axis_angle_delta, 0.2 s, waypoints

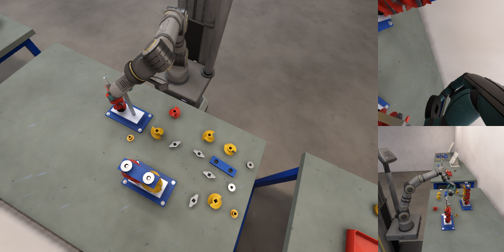R 496 0 1028, -18 -59 -79, 96 -29 0, 22, tips 12 14 104, 13 60 105, 5 37 53. Base. Camera 707 327 1502, -41 -12 -90, -44 90 8

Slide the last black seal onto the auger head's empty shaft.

position: -3.2 -1.1 0.6; rotation: -0.01 -0.10 1.00 1.3; gripper: 0.6; thumb: 0.1 1.2 -0.2; index: 0.2 -1.1 -0.3; middle: 0.0 0.0 0.1
base: 0.0 0.0 0.0
